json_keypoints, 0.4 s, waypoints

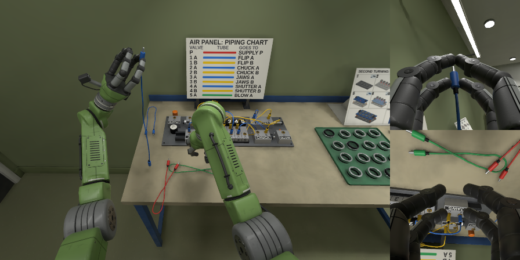R 578 -21 159, 34 6 -94, -18 98 0, 21, tips 19 -19 147, 18 18 147, -18 19 146, -18 -19 147. L 617 166 508, 22 -65 73, -92 -38 -6, 0, tips 18 6 146, 18 -6 146, -18 -12 146, -18 13 146. Base. Head 0 46. Camera 115 1 741, 70 0 -72, 0 -100 0
{"right": {"points": [538.0, -28.2, 272.0, 581.9, -40.9, 159.2, 574.5, -0.6, 159.2], "thumb": [18.6, -18.5, 146.7], "index": [18.4, 18.5, 146.6], "middle": [-18.4, 18.8, 146.5], "ring": [-18.4, -18.7, 146.5]}, "left": {"points": [591.3, 243.4, 420.2, 608.2, 162.0, 507.3, 626.6, 169.5, 508.4], "thumb": [18.3, 6.0, 145.8], "index": [18.4, -6.5, 145.9], "middle": [-18.4, -11.5, 146.5], "ring": [-18.4, 12.9, 146.5]}, "base": [0.0, 0.0, 0.000], "head": [0.000, 0.798]}

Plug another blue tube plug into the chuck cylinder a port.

{"right": {"points": [537.9, -28.4, 272.0, 581.8, -40.9, 159.2, 574.4, -0.9, 159.2], "thumb": [18.6, -18.6, 146.6], "index": [18.4, 18.1, 146.6], "middle": [-18.4, 18.9, 146.4], "ring": [-18.4, -18.8, 146.5]}, "left": {"points": [591.3, 243.4, 420.3, 607.9, 161.8, 507.4, 626.8, 169.6, 508.6], "thumb": [18.3, 2.6, 144.2], "index": [18.4, -1.9, 144.0], "middle": [-18.4, -4.4, 144.0], "ring": [-18.4, 5.4, 143.6]}}
